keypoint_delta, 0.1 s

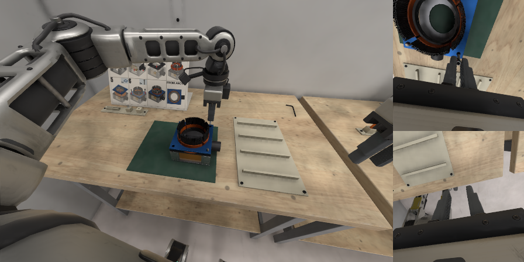R 348 225 148, 0 100 0, 99 0 -16, 30. L 50 281 354, 0 100 0, 17 0 99, 9. Base. Head 17 45. Camera 404, 0 71 71, 100 0 0

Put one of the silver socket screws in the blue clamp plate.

R500500500 L500502500499500492502500510 B500500500
